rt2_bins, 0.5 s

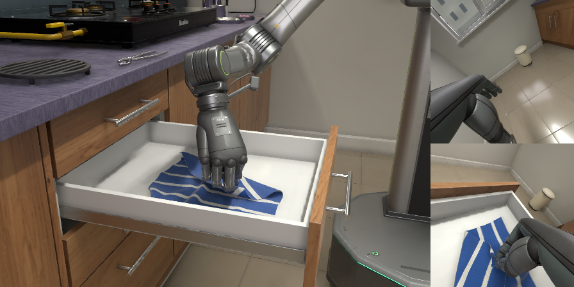R 558 -496 604, -25 -6 -97, 82 52 -24, 0, tips 16 42 148, 21 56 148, 7 52 87, -12 48 77, -25 47 69. L 729 265 913, 0 0 -100, -100 0 0, 114, tips 18 13 147, 25 -124 148, 5 -125 149, -15 -125 145, -33 -123 122. Camera 1328 -280 998, -89 -29 -35, -31 95 1

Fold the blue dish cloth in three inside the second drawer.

0 127 159 127 127 137 180 255 128 128 128 128 128 128 128 128 128 128 128 128 128 128 128 128 128 128 128 128 128 0 128 128 128 128 128 128 128 128 128 128 128 128 128 128 128
